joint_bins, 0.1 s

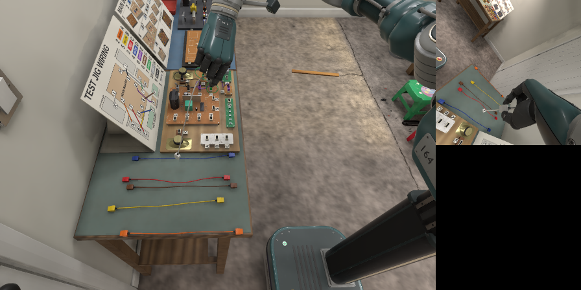R joints 58 79 -46 107 -66 71 108, 477 -281 1129, 33 0 -94, 1 100 0, 3, tips 13 34 124, 20 58 126, 6 45 63, -10 43 56, -22 42 51. Torso joints 778. Base. Camera 478 207 1550, -3 -57 -82, -100 2 1

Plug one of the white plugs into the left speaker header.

121 146 126 136 141 115 112 0 129 128 128 128 127 127 128 128 128 128 128 128 128 128 128 128 128 128 128
